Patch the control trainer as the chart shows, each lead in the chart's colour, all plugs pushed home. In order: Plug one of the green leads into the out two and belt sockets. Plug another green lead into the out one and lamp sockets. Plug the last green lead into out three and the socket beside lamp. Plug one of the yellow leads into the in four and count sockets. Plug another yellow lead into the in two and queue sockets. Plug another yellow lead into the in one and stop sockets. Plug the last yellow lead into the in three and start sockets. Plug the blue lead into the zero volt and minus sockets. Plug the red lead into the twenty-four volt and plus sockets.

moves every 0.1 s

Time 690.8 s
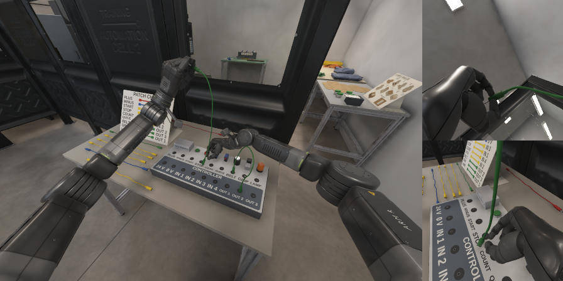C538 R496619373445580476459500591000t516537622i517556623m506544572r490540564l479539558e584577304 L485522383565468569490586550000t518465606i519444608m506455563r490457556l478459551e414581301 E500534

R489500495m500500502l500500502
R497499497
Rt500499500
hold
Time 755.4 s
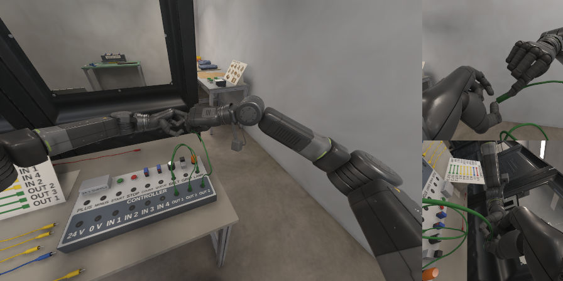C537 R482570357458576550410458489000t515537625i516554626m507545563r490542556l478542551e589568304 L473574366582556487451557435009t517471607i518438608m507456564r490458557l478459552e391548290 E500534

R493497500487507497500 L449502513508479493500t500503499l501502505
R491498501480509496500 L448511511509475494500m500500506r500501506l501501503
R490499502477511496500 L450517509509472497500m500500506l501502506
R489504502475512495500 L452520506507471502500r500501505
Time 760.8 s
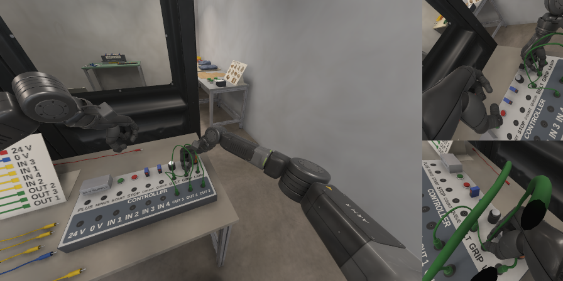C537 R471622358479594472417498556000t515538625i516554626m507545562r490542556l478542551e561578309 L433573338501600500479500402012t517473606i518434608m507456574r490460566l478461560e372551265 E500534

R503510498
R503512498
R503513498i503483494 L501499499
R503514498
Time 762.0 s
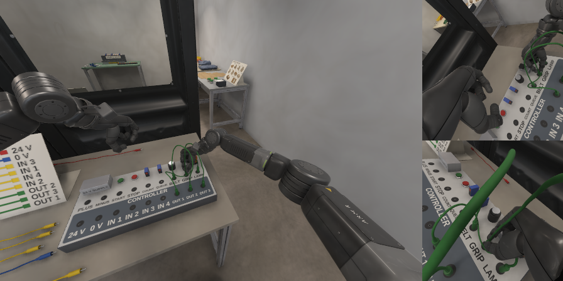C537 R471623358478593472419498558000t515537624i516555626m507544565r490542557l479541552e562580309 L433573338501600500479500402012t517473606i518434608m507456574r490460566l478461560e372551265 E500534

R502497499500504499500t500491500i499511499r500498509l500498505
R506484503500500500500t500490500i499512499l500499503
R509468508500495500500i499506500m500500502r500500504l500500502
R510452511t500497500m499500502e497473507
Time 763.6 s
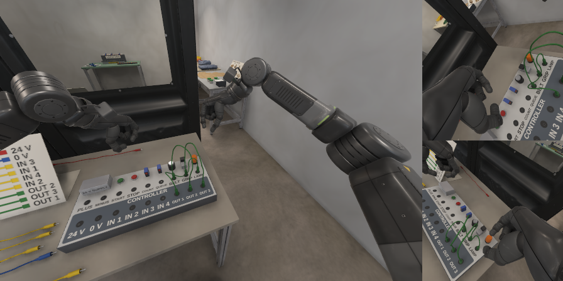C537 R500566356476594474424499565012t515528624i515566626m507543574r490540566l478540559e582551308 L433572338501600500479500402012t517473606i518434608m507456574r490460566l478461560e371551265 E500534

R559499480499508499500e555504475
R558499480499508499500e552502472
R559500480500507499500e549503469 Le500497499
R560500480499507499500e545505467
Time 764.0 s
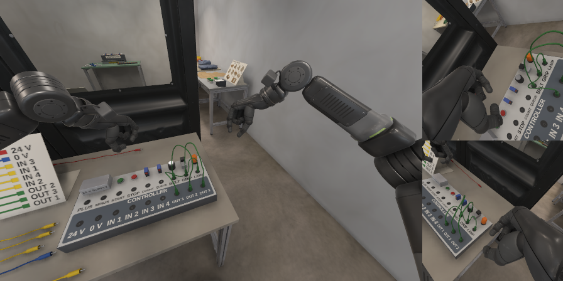C537 R523566349475594477432500573012t515528624i515566626m507543574r490540566l478540559e603553297 L433573338501600500479500402012t517473606i518434608m507456574r490460566l478461560e371551265 E500534

R559500480499508499500e542504464
R559501480499508499500e539505463
R559503481500508499500e537505460
R558504481499507499500e533505459
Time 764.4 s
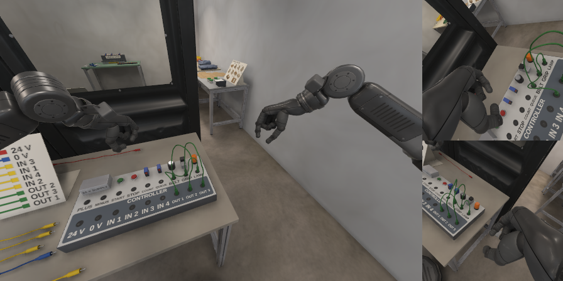C537 R545567342473594479440501580012t515528624i515566626m507543574r490540566l478540559e619554283 L433572338501600500479500402012t517473606i518434608m507456574r490460566l478461560e371550265 E500534

R556505481499507500500e530504457
R548507483499506500500e523503463
R537507487500505499500
R520503493500503499500
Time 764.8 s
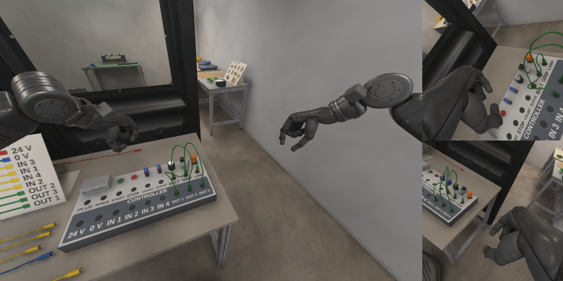C537 R561570337472594481446501584012t515528624i515566626m507543574r490540566l478540559e629556268 L433572338501600500479500402012t517473606i518434608m507456574r490460566l478461560e371550265 E500534

hold
hold
R499499500
hold
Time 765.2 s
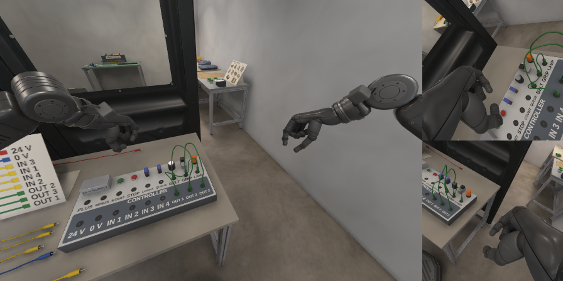C537 R563570336472594481447502585012t515528624i515566626m507543574r490540566l478540559e630556267 L433573338501600500479500402012t517473606i518434608m507456574r490460566l478461560e371550265 E500534

hold
hold
R499499499
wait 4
Rt500496501i500506501
Rt499484502i499519502
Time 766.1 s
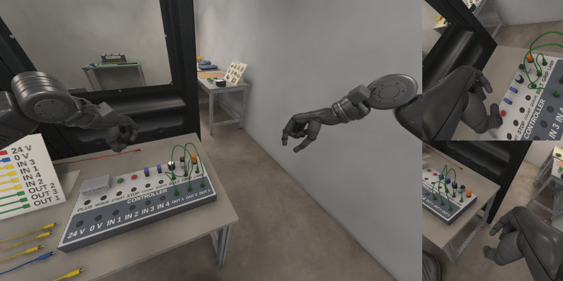C537 R563570336472594481447502585013t515527624i515567626m507543574r490540566l478540559e630556267 L433573338500600500479500402012t517473606i518434608m507456574r490460566l478461560e371550265 E500534

Rt500470501i500530500
Rt501468499i501530498
Rt501474497i501522496
hold
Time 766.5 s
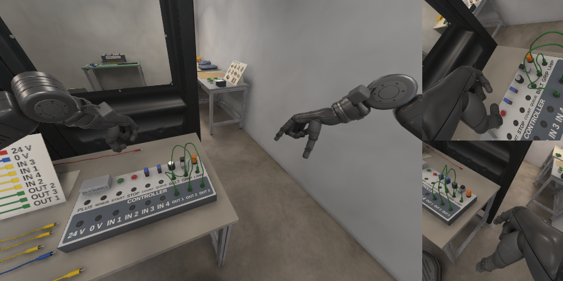C537 R563570336472594481447502585058t515498625i515598626m507544574r490540566l478540559e630556267 L433573338501600500479500402012t517473606i518434608m507456574r490460566l478461560e371550265 E500534

hold
hold
hold
Lt501502504i499496506
Lt501512514i497484515
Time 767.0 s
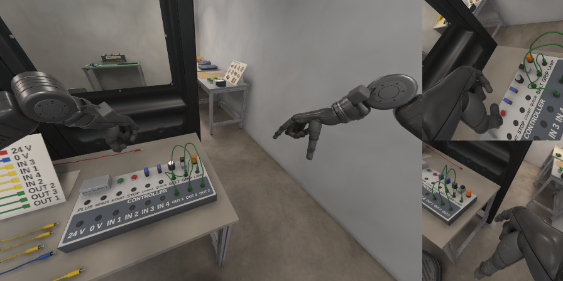C537 R563570336472594481447502585071t515488623i515605624m507544574r490540566l478540559e630556267 L433573338500600500479500402013t517473606i518434608m507456574r490460566l478461560e371550265 E500534

Lt500525518i497470516
Lt499533513i499466509
Lt500527504
Lt498515499
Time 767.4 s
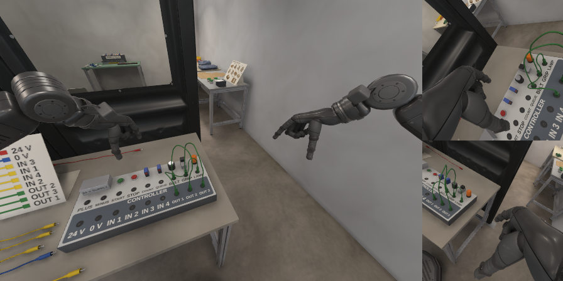C537 R563570336472594481447502585071t515488623i515605624m507544574r490540566l478540559e630556267 L433573338500600500479500402059t517501625i514399625m507456574r490460566l478461560e371550265 E500534

Lt498507498
hold
Li500498499
hold
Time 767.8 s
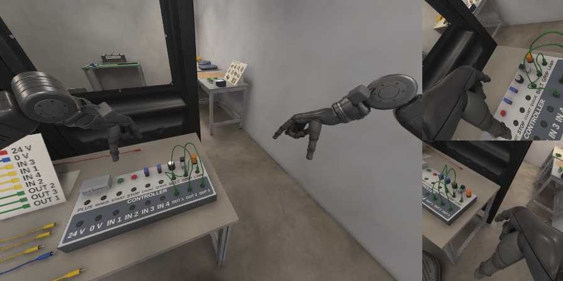C537 R563570336472594481447502585071t515488623i515605624m507544574r490540566l478540559e630556267 L433573338501600500479500402070t515512623i515397625m507456574r490460566l478461560e371550265 E500534

hold
hold
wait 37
R501500500502504496500t500503501i500490502 L501498499498504496500t500491501i500503500
R503501501504508492500t500509501i500484501 L503497498497508492500t500485501i500509500
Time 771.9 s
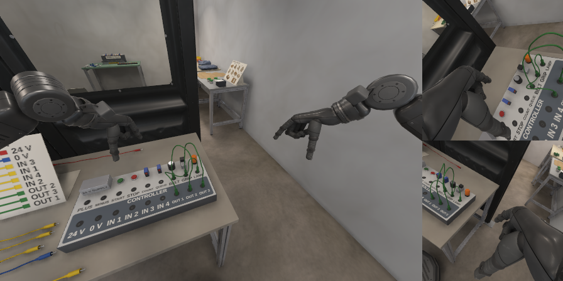C537 R563570337474595483450502586068t515489623i515600625m507544574r490540566l478540559e629556267 L433572338503600498476499403064t515508624i515401626m507456574r490460566l478461560e371550265 E500534

R505502501506512488500t500511501i500483496 L504496497495512488500t500484501i500511500
R505503501507514486500t500512500i500487490 L504496496494515486500t500486500i500507499
R505503502507515486500t500509497i501488483 L504496497494515485500t500486500i500508499
R505503502507514486500t500510491i501490487 L505496498495514485500t500486500i500511500
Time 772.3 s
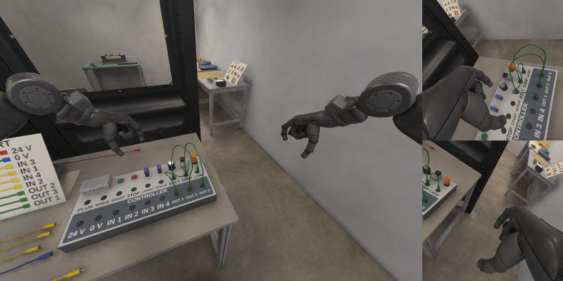C537 R565572338487599493464502593045t515502624i516582615m507544574r490540566l478540559e630554266 L435571337518598490460498408043t515491624i515411625m507456574r490460566l478461560e370552263 E500534

R504502502505512488500t500513483i501490492 L504497498495512488500t500487500i500512500
R504501501504509490500t500511485i501490498 L504497498496510491500t500490500i500512500
R502500501502505495500t501511490i501495500 L502498498498506495500t500492500i500512500
R501500500501502498500t501510496i500495500 L501499499t500492500i500512500
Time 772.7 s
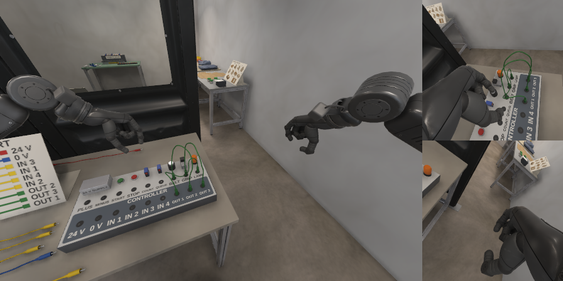C537 R567573339500600500477500597023t516518607i517570608m507544574r490540566l478540559e629553267 L437570336529594482448500415020t515477624i515428625m507456574r490460566l478461560e370554264 E500534

Rt501511499i500496500 Lt500499500i500504500
Rt500499499i500498499 Lt501489497i501512497m500500498r500500498l501499498
Rt500500499i501496498m500500498r500500498l501500499 Lt500499500i500502500m499500500r500500501l501500500
R500499499t500499500i500499500m499500500r500500499l501500501 Lt500494499i500507499m500500499r499500500
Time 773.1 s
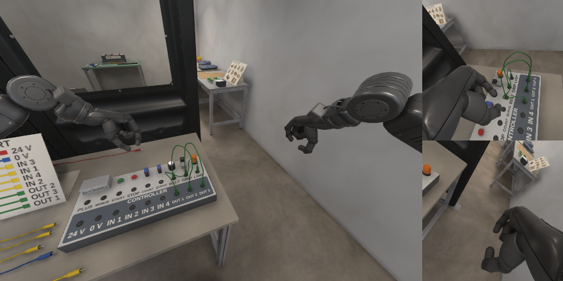C537 R567573339500600500477500597017t517522606i518566606m507544573r490540565l479540559e629553268 L437570336529594482448500415009t516470623i516437625m506456573r490460565l479461559e370554264 E500534

Rt500501500r500499500 Lt501488497i502513496m500500498r500500498l500500498
Rt501504501r500500501 Lt500501500i500501500m500500501r500500501l500500501
Rt500501500m500500501 L499499499t499505502i499494502r500500501l500500501
Rt500503499i500497499m500500499r500501499l500500499 Li498489503
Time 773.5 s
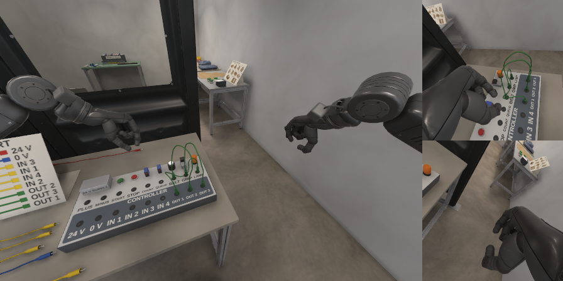C537 R567573339500600500477500597015t517525607i517566607m506543574r490540566l479540560e629553268 L437570336529594482448500415005t516468623i516440624m506456574r490460566l479461559e370554264 E500534

Rt500502500i500500501m500500501r500501500l500499500
Rt500502500i500499500m501500500r500500499 Lt500501500
Rt501504499i501496499m500500498r500500498l500500498
Rt500501500i500501500m500501500r500500501l500501500 B498503504
Rm500500501r500500501l500500501 B493511514
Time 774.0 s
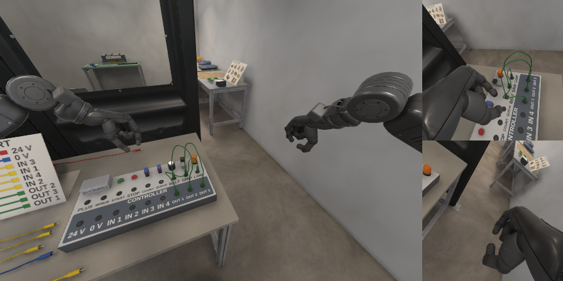C537 R567573339500600500477500597009t517529605i518563607m506543572r490540564l479539558e629553267 L437570336529594482448500415012t515472624i515435625m506456574r490460566l479461560e370554263 E500534

Rt500499501i499503501l500500501 B486522529
Rm500500501 B479533543
B472542556
L496500497 B466549564
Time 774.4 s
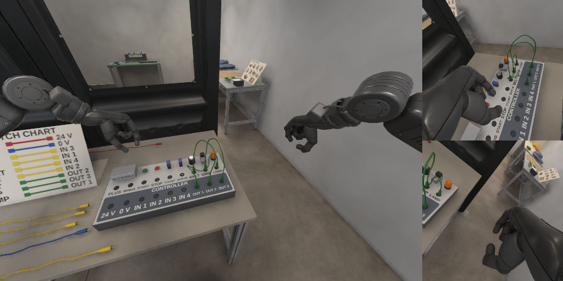C538 R566573338500600500477500597012t517528606i517566608m506543574r490540566l478539559e628553267 L436570335528594482448499415012t515472624i515434625m506456574r490460566l479461560e369554262 E500534

B463552569
B463553570
B466549567
B470544560
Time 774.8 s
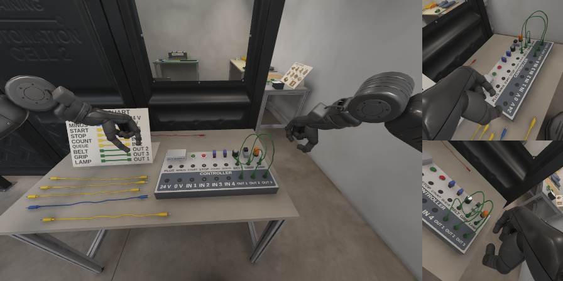C537 R568572339500600500477500597012t517528606i517566608m506544574r490540566l478539559e630553268 L437570336529594482448500415012t515472624i515434625m506456574r490460566l479461560e371554264 E500534

B475537550
B481528537
B489516522
hold
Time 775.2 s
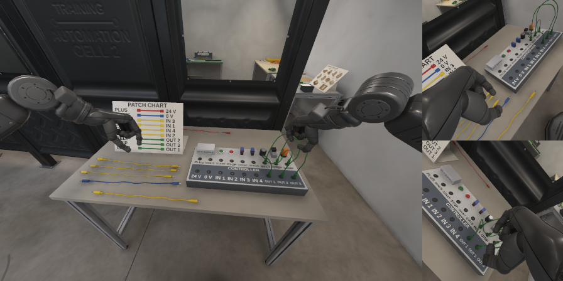C537 R568572339500600500477500597012t517528606i517566608m506544574r490540566l478539559e631553268 L438570336529594482448500415012t515472624i515434625m506456574r490460566l479461560e372554265 E500534

hold
hold
hold
hold
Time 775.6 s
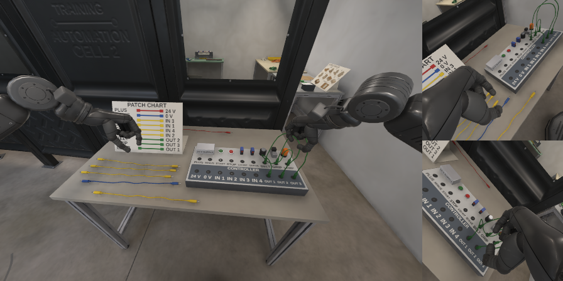C537 R567573339499600500477500597012t517528606i517566608m506544574r490540566l478539559e628553267 L437570336528594482448500415012t515472624i515434625m506456574r490460566l479461560e369554263 E500534

hold
hold
hold
hold
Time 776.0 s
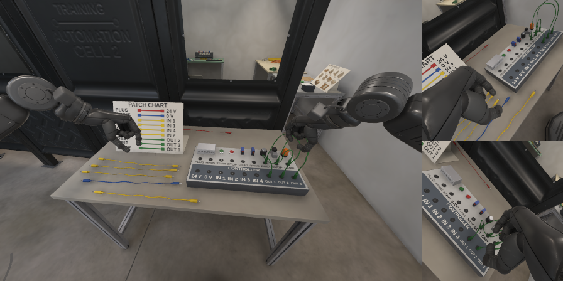C537 R567573339500600500477500597012t517528606i517566608m506544574r490540566l478539559e629553268 L437570336529594482448500415012t515472624i515434625m506456574r490460566l479461560e370554264 E500534

R487508498500501500500
R472517497500503500500
R457526495500505500500
R452529495500506500500
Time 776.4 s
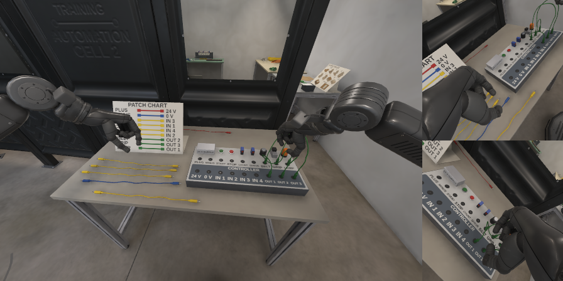C537 R559578338500600500481500598012t517528606i517566608m506544574r490540566l478539559e626554273 L437570336529594482448500415012t515472624i515434625m506456574r490460566l479461560e370554264 E500534

R448532494500505500500
R448532495500505500500
R448532494500505500500e467509538
R448532494500506500500
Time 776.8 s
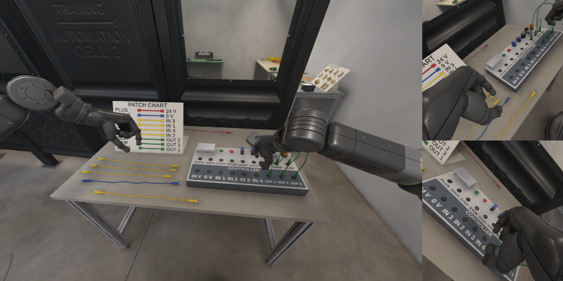C537 R539591336500600499488501599012t517528606i517566608m506544574r490540566l478539559e616558287 L437570336529594482448500415012t515472624i515434625m506456574r490460566l479461560e370554264 E500534

R448531494501506500500
R448532494501506500500
R449531494500506500500
R449531494500505500500e449517528
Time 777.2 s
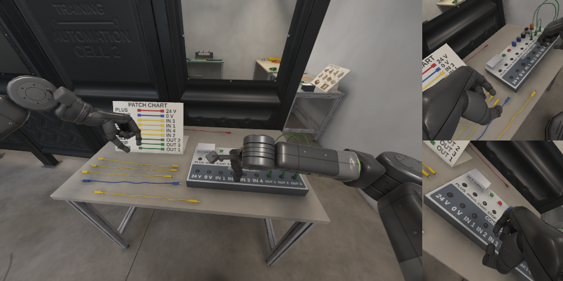C537 R519604334500600500496500600012t517528606i517566608m506544574r490540566l478539559e598565300 L437571336529594482448500415012t515472624i515434625m506456574r490460566l479461560e371554264 E500534

R450531495500505500500e448517523
R450532494501505500500e446519519
R450533494501506501500e446521514
R452535494501506501500e447522510
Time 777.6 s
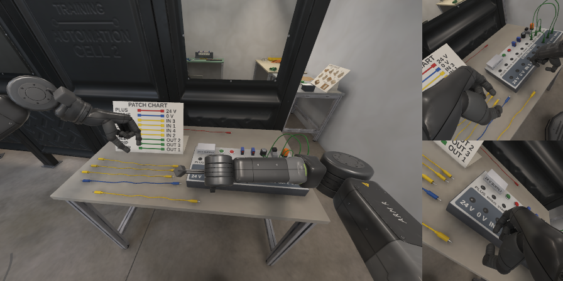C537 R499616332500600500503500600012t517528606i517566608m506544574r490540566l478539559e578572308 L437571336529594482448500415012t515472624i515434625m506456574r490460566l479461560e371554264 E500534

R457539495500505501500e452524504
R466543496500504500500e461525499
R480541497e476523496
R491535498e488518495
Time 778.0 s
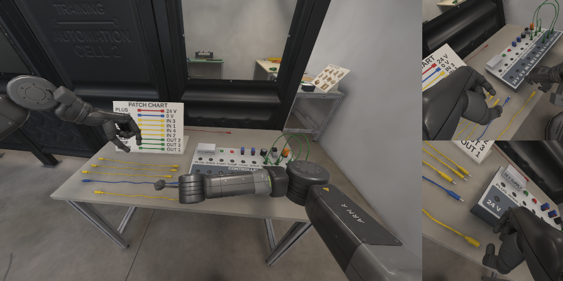C537 R485632331500600500509500600012t517528606i517566608m506544574r490540566l478539559e563581308 L437571336529594482448500415012t515472624i515434625m506456574r490460566l479461560e371554264 E500534

R499521499
hold
hold
hold
hold
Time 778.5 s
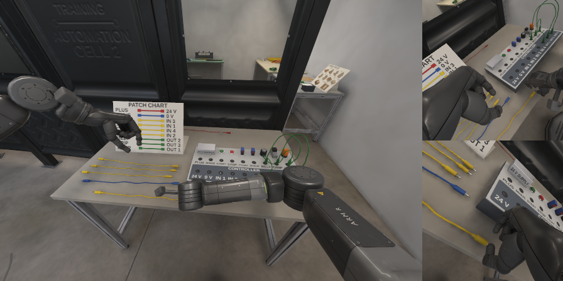C537 R484638331500600500508500600012t517528606i517566608m506544574r490540566l478539559e562584307 L437571336529594482448500415012t515472624i515434625m506456574r490460566l479461560e371554264 E500534

hold
hold
R502498499
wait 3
R500508500
